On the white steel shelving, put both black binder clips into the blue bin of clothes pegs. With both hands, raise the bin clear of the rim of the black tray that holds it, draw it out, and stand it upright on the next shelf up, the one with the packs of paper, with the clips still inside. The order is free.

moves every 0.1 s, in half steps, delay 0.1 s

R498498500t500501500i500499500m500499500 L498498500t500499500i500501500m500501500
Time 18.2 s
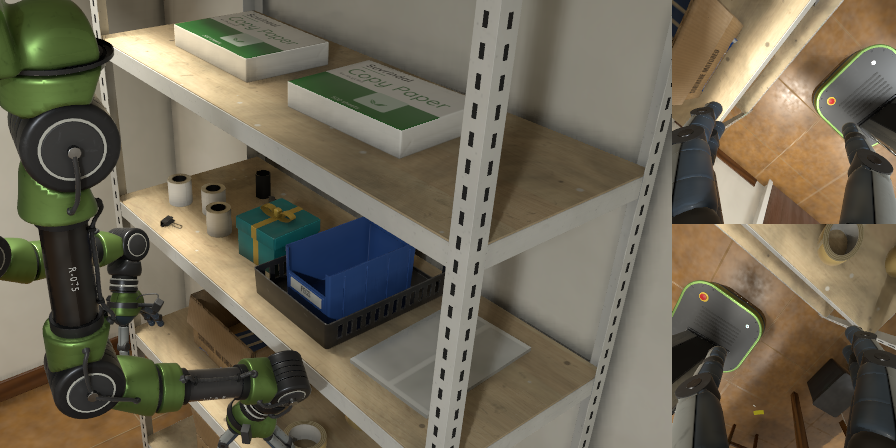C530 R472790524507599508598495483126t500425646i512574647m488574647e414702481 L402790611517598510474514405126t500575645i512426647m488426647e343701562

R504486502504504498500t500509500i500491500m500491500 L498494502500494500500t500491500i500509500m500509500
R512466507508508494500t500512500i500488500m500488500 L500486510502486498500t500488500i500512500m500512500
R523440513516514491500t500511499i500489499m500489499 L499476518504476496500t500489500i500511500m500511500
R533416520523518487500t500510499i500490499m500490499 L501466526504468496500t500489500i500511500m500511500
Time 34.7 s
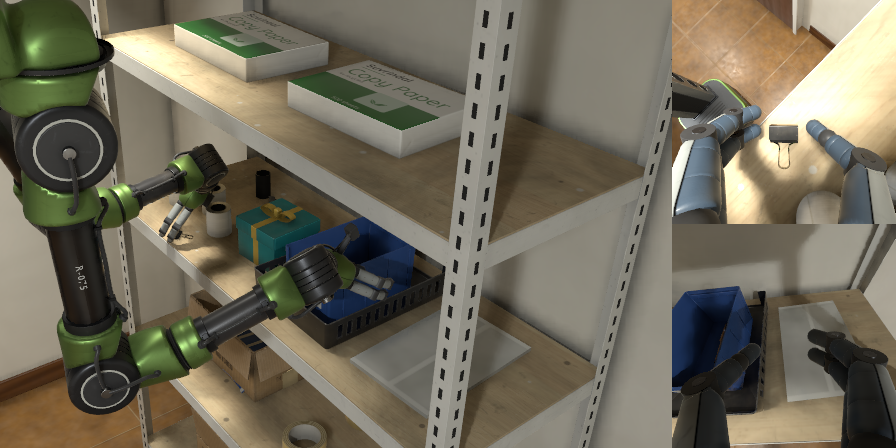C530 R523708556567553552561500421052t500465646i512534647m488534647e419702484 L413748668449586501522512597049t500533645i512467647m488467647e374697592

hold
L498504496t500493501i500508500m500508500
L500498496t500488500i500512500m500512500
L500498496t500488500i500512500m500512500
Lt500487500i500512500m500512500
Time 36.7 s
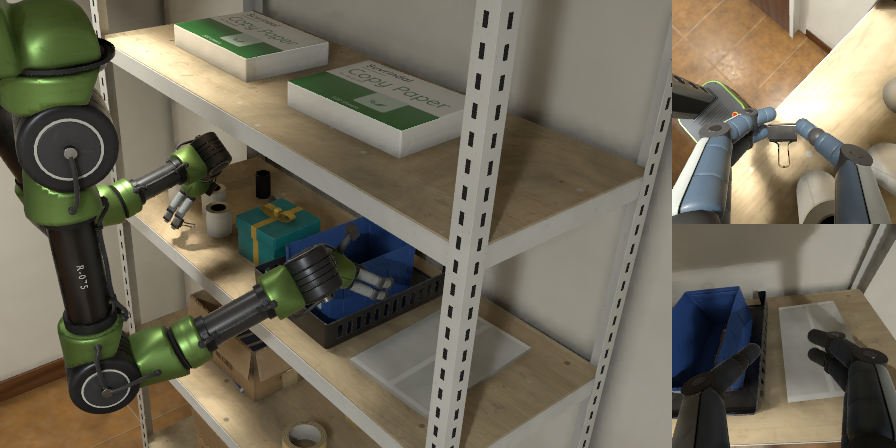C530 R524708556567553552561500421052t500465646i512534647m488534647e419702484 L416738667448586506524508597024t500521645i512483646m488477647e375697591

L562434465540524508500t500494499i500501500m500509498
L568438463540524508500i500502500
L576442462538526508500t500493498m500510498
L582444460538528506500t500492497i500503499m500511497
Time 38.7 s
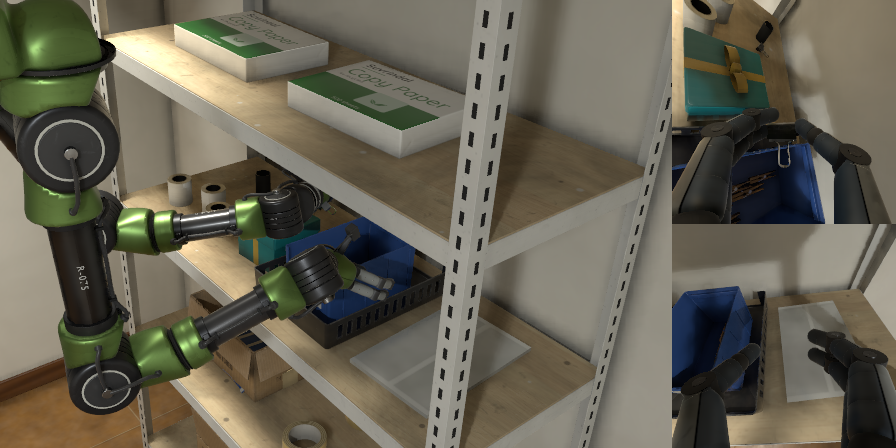C530 R524708556567553552561500421052t500465646i512534647m488534647e419702484 L501704624510553585575440529021t500520645i512486645m488477647e396691571

L561540443467528486500
L544552452460522492500
L528570465456514498500
L513584477456506504500
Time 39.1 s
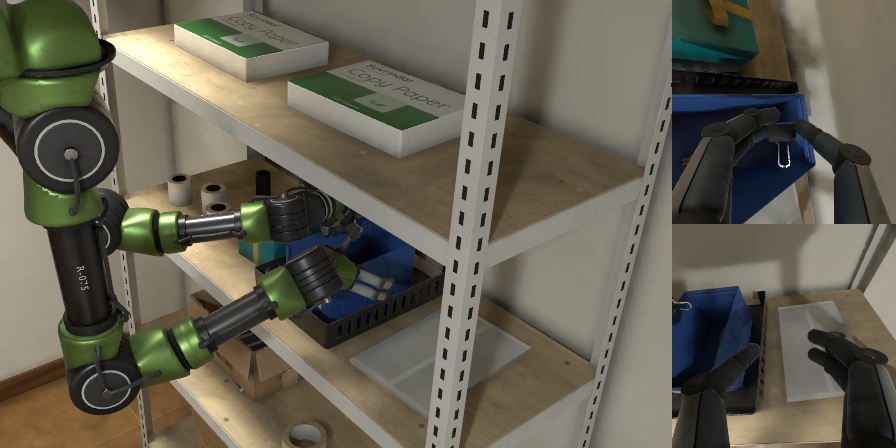C530 R524708556567553552561500421052t500465646i512534647m488534647e419702484 L514710614528564571574438526021t500520645i512487645m488477647e398689570

L499598488459498512500
L488606495465490518500
L482600499475486523500
L480584501485484523500
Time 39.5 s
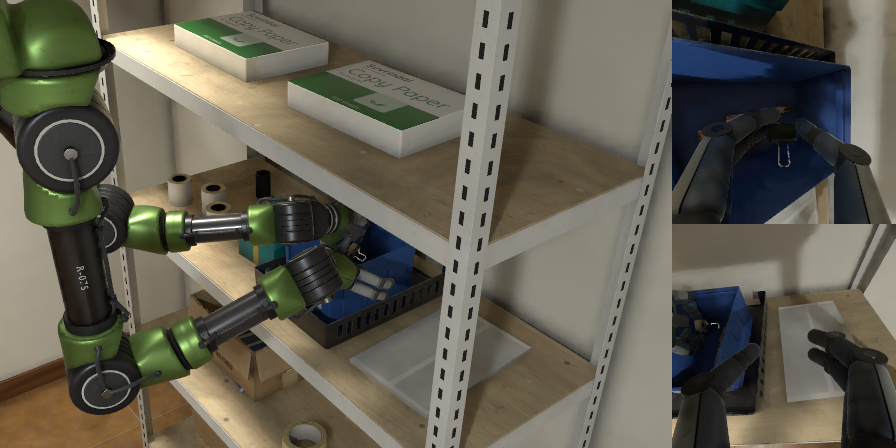C530 R524708556567553552561500421052t500465646i512534647m488534647e419702484 L515726610525581554577450540021t500520645i512487645m488477647e401688572

L482564499491486522500
L484544499497488518500
L488524499t500495498i500499500m500511496
Lt500497499i500497501m500509497
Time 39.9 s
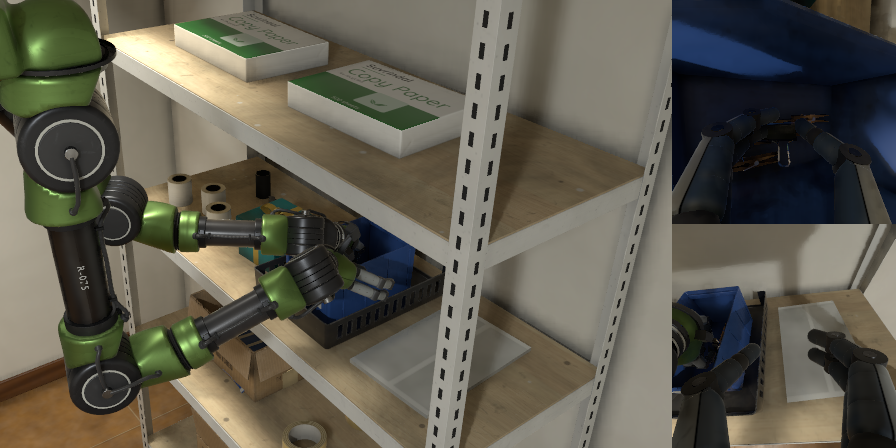C530 R524708556567553552561500421052t500465646i512534647m488534647e419702484 L512739610510586549579463549021t500520645i512487645m488477647e407683572

Lt500498499
Lm500507498
hold
Lt500496499
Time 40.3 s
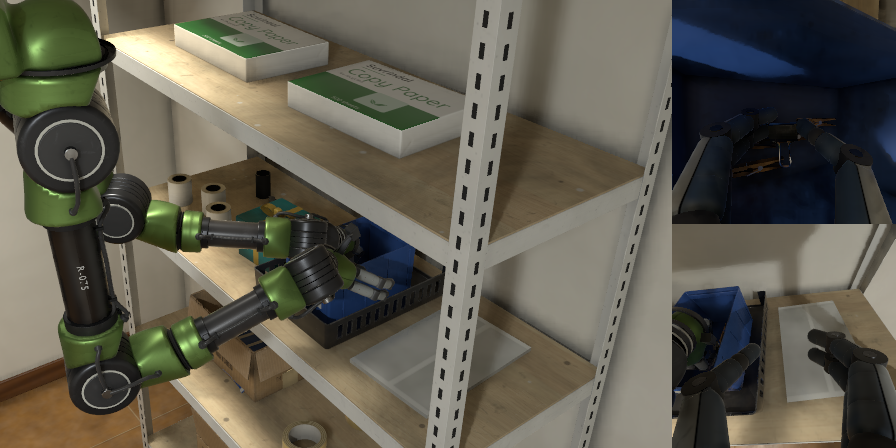C530 R524708556567553552561500421052t500465646i512534647m488534647e419702484 L512740610507586550579465550024t500522646i512484645m488478647e408683572

hold
hold
L496498502
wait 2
Lt500498499m500503499
Lt500501500m500501500
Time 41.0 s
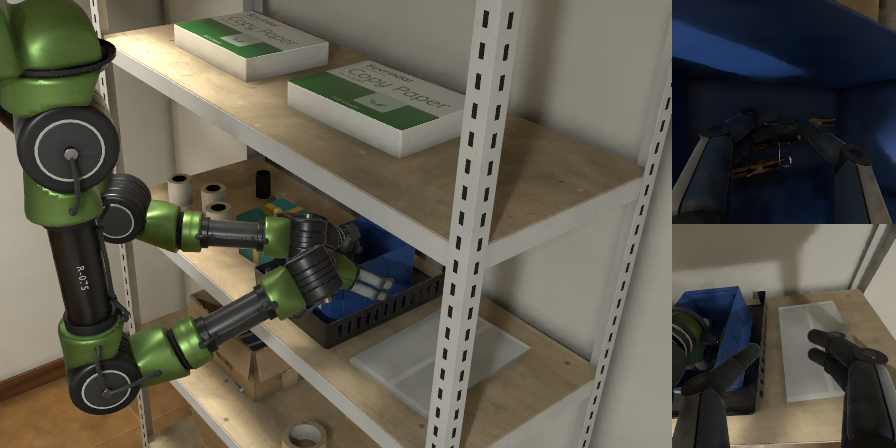C530 R524708556567553552561500421052t500465646i512534647m488534647e419702484 L512740610507586550579465550024t500522646i512484645m488478647e408683572

Lt500502500i500498500m500499500
Lt500503500i500497500m500497500
Lt500504500i500495500m500496500
Lt500507500i500490501m500492500
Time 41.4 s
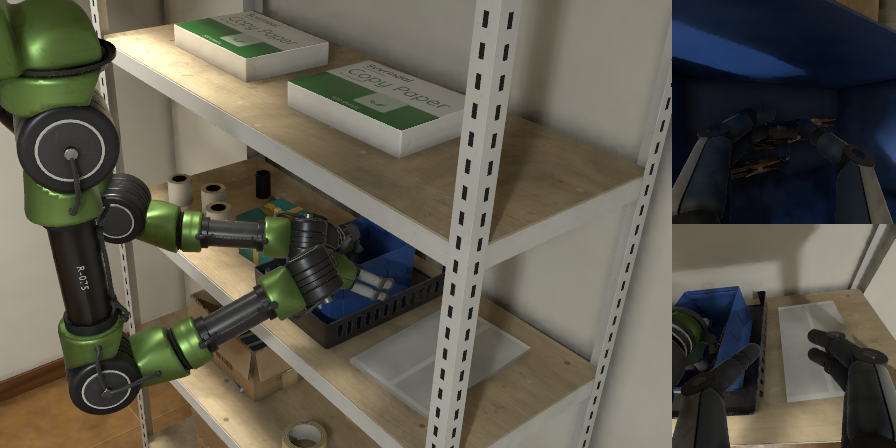C530 R524708556567553552561500421052t500465646i512534647m488534647e419702484 L512740610507586550579465550029t500525646i512482645m488476647e408683572

Lt500512500i500484501m500488500
Lm500491500
Lt500506500
Li500496500
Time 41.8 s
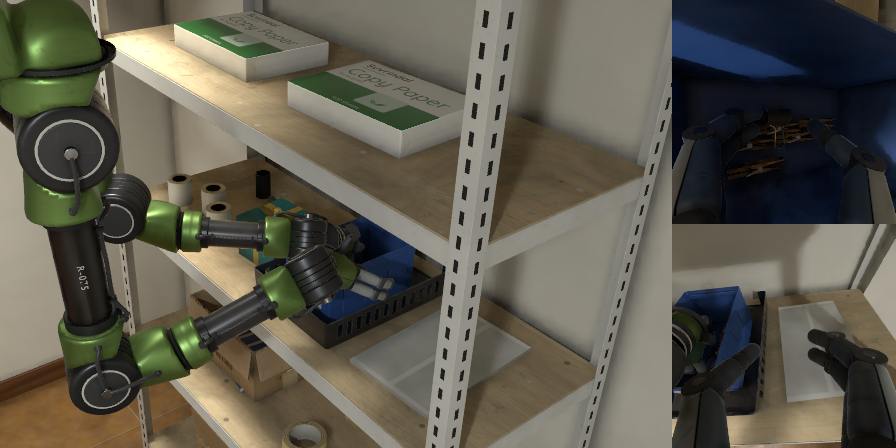C530 R524708556567553552561500421052t500465646i512534647m488534647e419702484 L512740610507586550579465550053t500536646i512467646m488465647e408683572

hold
hold
Li500499500
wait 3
L498486500
L498460498
L504430502502500494500
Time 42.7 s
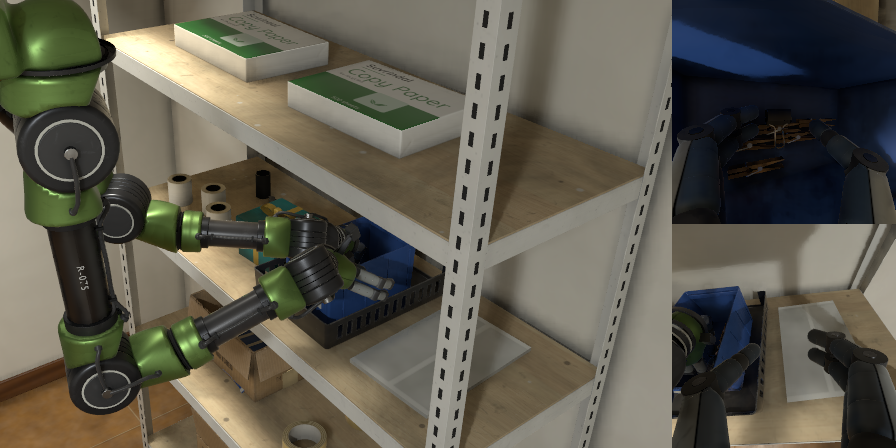C530 R524708556567553552561500421052t500465646i512534647m488534647e419702484 L512740610507586550579465550055t500537646i512465646m488464647e408683572

L513404513505500484500
R496498500 L527392527511498475500
L538390542518496467500
L537394558522494463500
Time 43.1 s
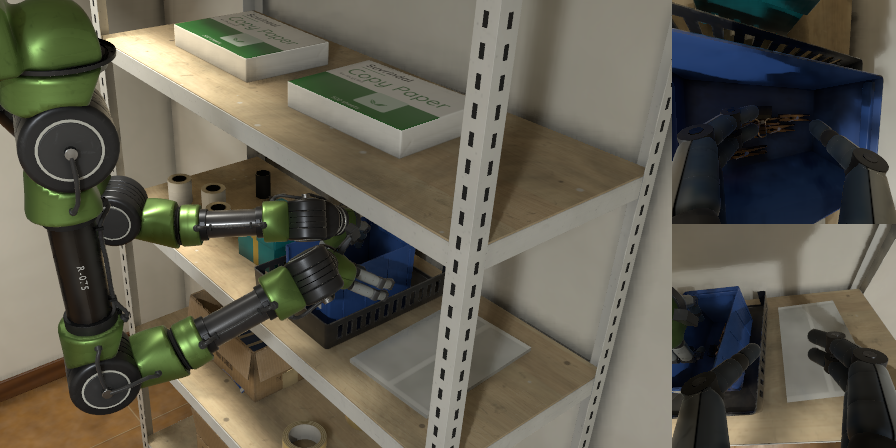C530 R524708556567553552561500421052t500465646i512534647m488534647e419702484 L514726612513584552576458549055t500537646i512465646m488464647e407684572

L528402573524492463500
L506420590520490467500
L479440607513490471500
L454464616503490478500
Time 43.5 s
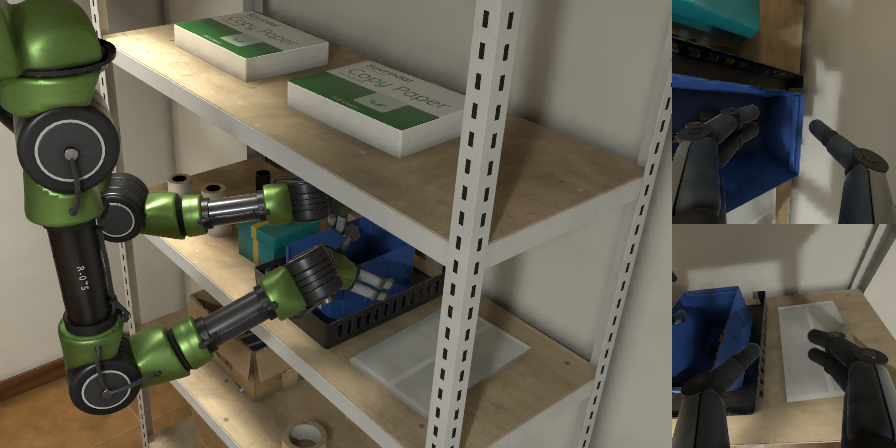C530 R524708556567553552561500421052t500465646i512534647m488534647e419702484 L520709624527573563563437546055t500537646i512465646m488464647e407683575

L438482621495490484500
L430496621489490487500
L426508619486490491500
L424516616484490493500
